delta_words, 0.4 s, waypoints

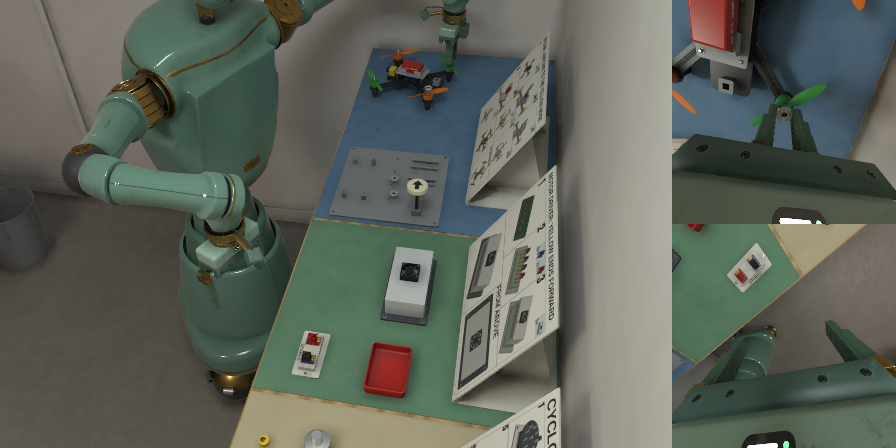R -224 939 857, 0 100 0, -60 0 -80, 110. L 297 1074 1864, 0 100 0, 44 0 90, 21. Base. Camera 2006, -3 68 73, 100 4 0

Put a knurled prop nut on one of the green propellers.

R right 0 L left 1 down 1 tipaway 0 open 15 B500500500
